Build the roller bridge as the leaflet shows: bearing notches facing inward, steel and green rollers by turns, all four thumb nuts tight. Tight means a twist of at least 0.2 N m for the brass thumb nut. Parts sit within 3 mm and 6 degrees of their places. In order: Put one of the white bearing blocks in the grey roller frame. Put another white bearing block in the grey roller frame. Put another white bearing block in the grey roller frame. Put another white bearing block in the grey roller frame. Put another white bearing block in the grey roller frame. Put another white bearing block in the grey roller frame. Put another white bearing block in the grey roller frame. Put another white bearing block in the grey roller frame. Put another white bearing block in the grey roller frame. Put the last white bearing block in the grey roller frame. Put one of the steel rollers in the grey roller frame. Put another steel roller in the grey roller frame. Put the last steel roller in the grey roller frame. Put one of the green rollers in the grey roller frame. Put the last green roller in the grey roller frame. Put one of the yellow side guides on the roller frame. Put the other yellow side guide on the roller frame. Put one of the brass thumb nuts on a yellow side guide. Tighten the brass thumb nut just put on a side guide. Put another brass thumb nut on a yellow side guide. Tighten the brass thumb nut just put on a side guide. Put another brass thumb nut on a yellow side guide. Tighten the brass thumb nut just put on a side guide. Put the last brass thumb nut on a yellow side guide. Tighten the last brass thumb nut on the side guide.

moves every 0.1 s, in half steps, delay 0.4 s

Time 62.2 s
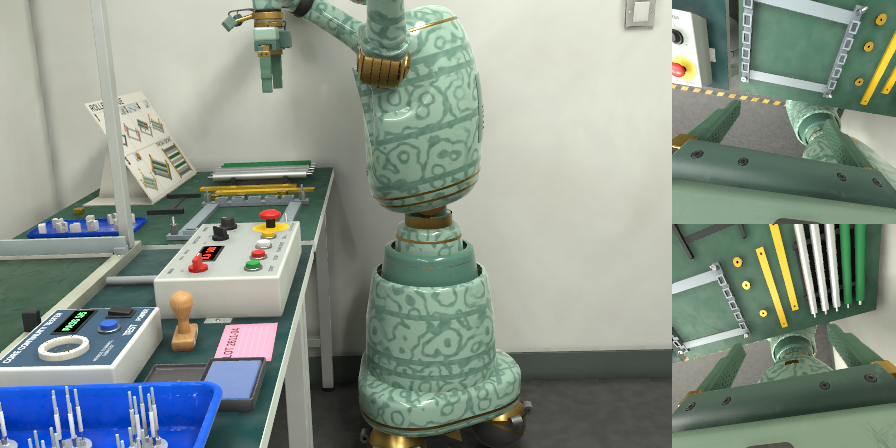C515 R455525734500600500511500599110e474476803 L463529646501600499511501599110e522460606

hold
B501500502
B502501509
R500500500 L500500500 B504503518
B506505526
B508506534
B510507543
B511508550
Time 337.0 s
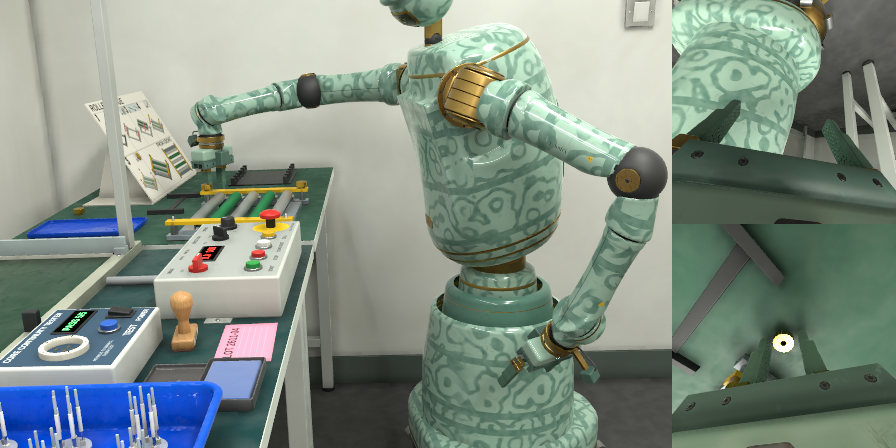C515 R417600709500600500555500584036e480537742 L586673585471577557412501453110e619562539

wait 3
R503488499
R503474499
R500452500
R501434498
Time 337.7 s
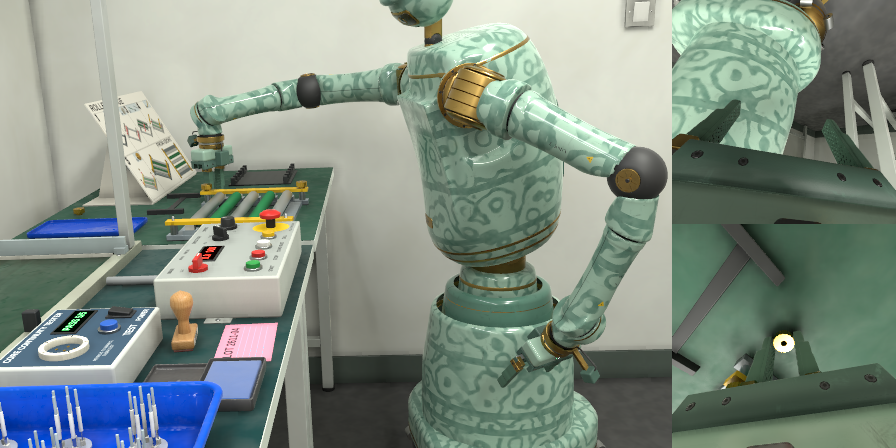C515 R416600709500600500555500584026e480537742 L586673585471577557412501453110e619562539

R504430493501492498500
R508440488501478498500
R513460473500454500500
R523480457500430500500
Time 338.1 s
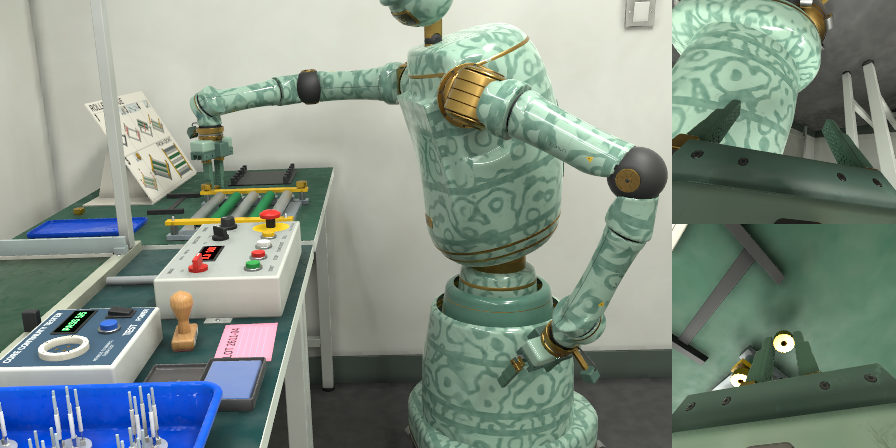C515 R416593709499600500555500584026e480534743 L586673585471577557412501453110e619562539

R529492447500410500500
R532498442500398500500
R534500439501394498500
R536498437501394498500
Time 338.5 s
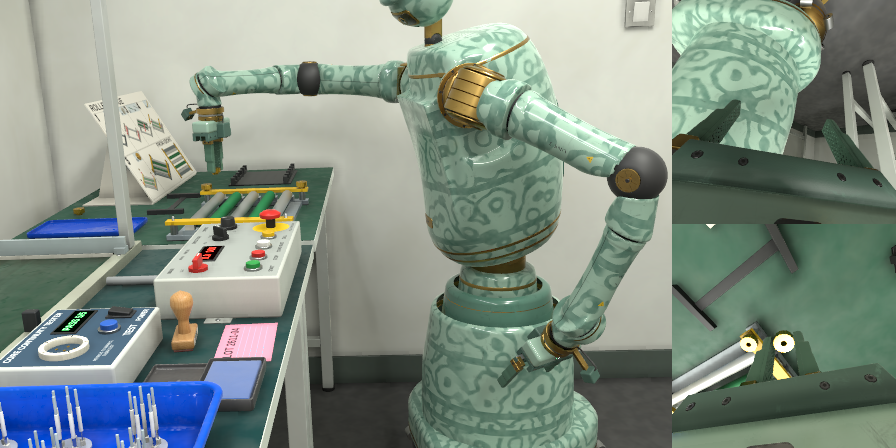C515 R419582705499600500531500595026e480529742 L587673585471577557412501453110e619562539

R536498437499394497500
R534500436498392499500
R534500436500392500500
R536500437500392500500
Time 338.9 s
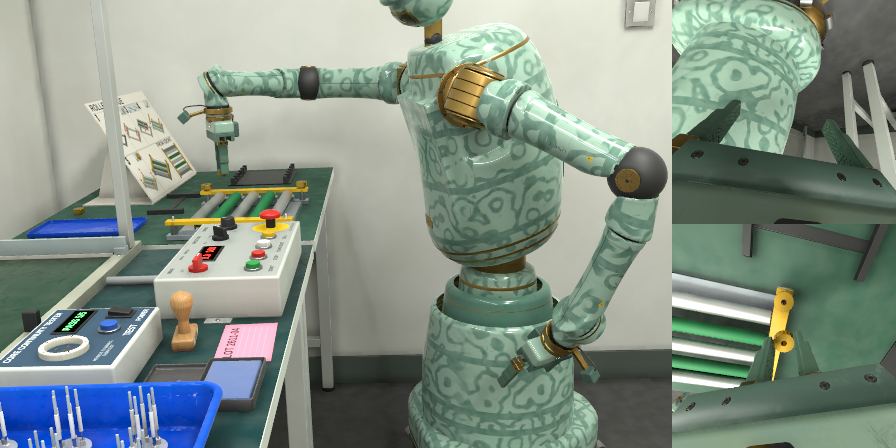C515 R426581692500600501455499589026e479531741 L586673585471577557412501453110e619562539

R536500437500394500500
R536500437500394500500
R534500439500394500500
R534500439500392500500
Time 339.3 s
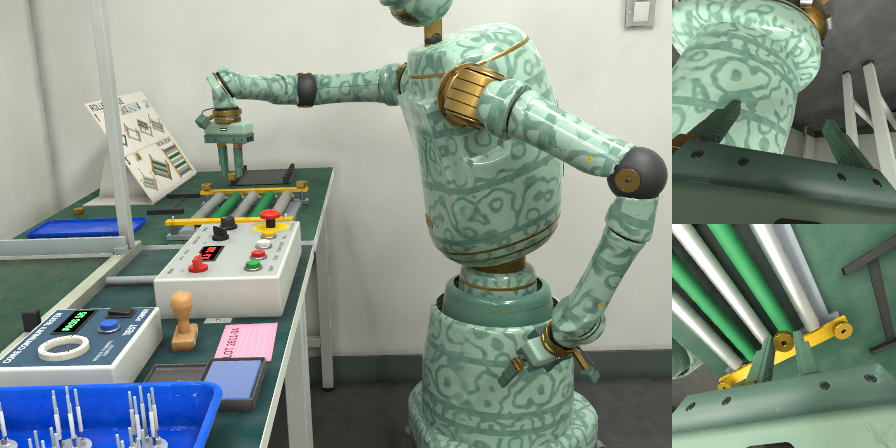C515 R433581678500600500404500527026e477536736 L586673585471577557412501453110e619562539

R533500438500392500500
R533498438500394500500
R534500439500394500500e495532445
R536500437500394500500e496530443
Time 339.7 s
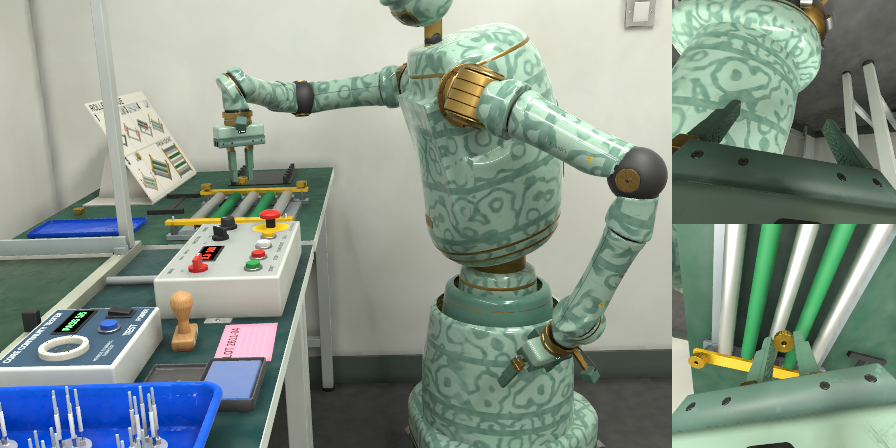C515 R440582664500600500415500447026e474540728 L586673585471577557412501453110e619562539

R536500437500394500500e497514446
R536498437500392500500e496502450
R534498439500392500500e496498450
R533498438498394499500e501504446
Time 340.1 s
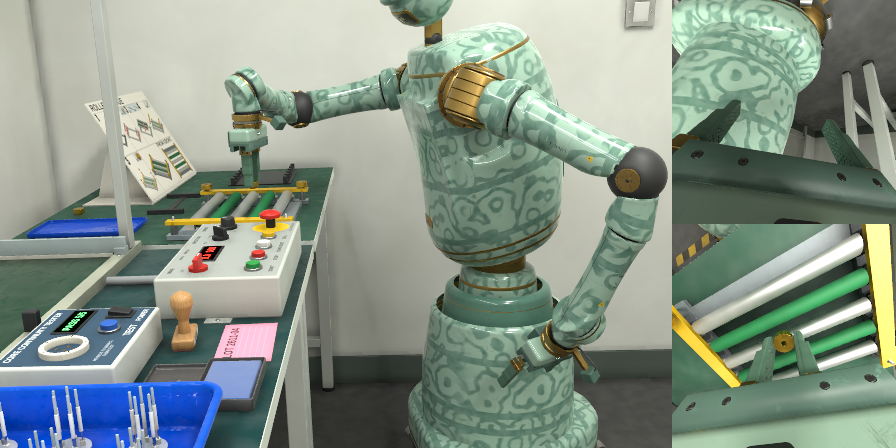C515 R447582650500600500481500402026e472546717 L586673585471577557412501453110e619562539

R534498439498394499500e502504444
R537498438500392500500e503498447
R536498437499392502500e504494446
R534498439498396499500e510502444
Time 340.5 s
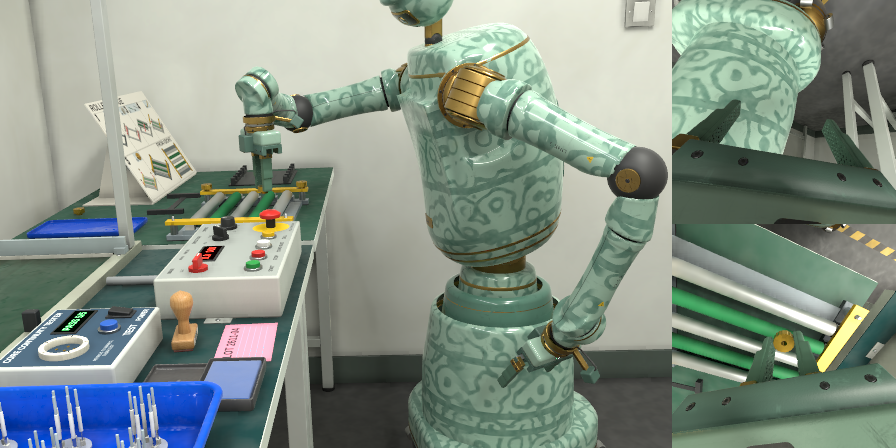C515 R455582637500600501551501414026e472548705 L587673585471577557412501453110e619562539

R531498448498412499500
R522502462499432502500
R512512477499456502500
R506520490500480500500
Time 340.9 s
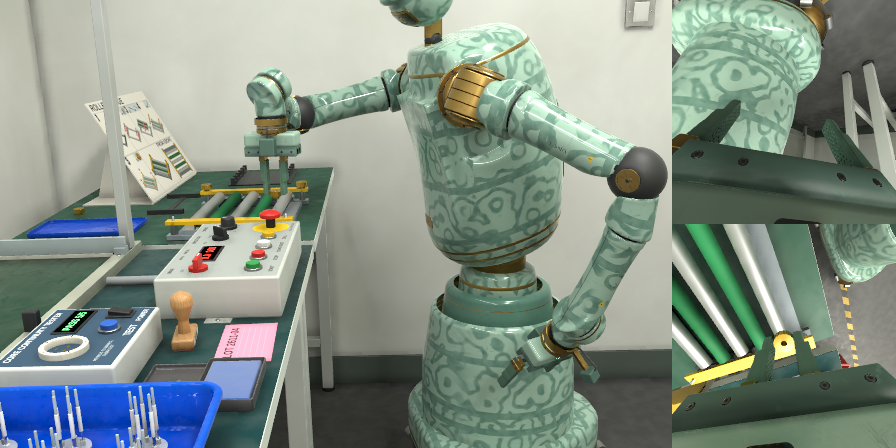C515 R464581621500600501599500489026e473547692 L586673585471577557412501453110e619562539

R502514497500494500500
R500504500500498500500
hold
R502498501
